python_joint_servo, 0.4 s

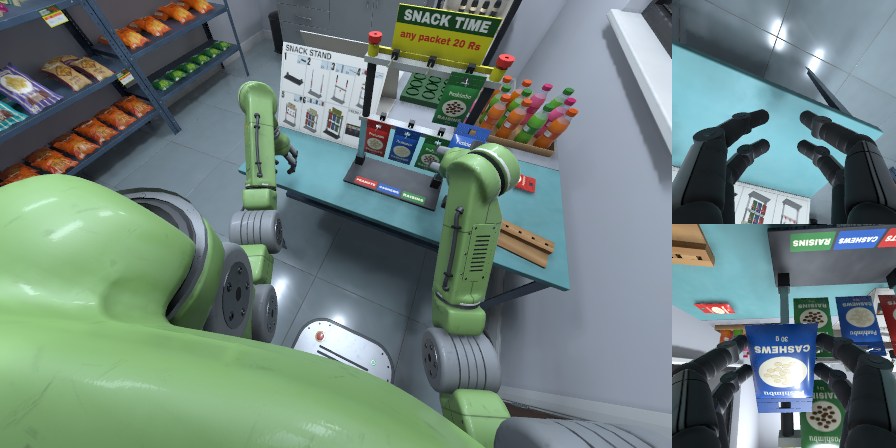R joints -21 -23 85 73 14 -102 -43, 602 -83 236, 80 -2 -60, 3 100 0, 70, tips 19 -45 146, 18 41 147, -18 42 147, -18 -44 147. L joints 26 3 70 48 59 -145 -36, 533 417 90, 16 6 -99, -37 93 0, 32, tips 18 24 147, 18 -24 147, -18 -24 146, -18 24 146. Torso joints 560. Base. Camera 95 28 641, 47 21 -86, 40 -92 0
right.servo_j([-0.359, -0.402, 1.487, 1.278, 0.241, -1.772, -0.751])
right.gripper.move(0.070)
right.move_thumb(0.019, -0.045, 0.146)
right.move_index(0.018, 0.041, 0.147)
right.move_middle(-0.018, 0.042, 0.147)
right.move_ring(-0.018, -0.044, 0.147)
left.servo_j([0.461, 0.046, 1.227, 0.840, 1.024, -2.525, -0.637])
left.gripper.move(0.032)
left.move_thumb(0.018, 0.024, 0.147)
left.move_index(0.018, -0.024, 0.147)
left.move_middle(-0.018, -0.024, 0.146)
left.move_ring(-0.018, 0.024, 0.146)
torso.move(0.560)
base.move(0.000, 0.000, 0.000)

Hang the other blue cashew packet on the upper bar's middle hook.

right.servo_j([-0.547, -0.348, 1.415, 1.289, 0.000, -1.655, -0.678])
right.gripper.move(0.055)
right.move_thumb(0.019, -0.040, 0.146)
right.move_index(0.018, 0.033, 0.145)
right.move_middle(-0.018, 0.033, 0.146)
right.move_ring(-0.018, -0.036, 0.146)
left.move_middle(-0.018, -0.024, 0.147)
left.move_ring(-0.018, 0.024, 0.147)
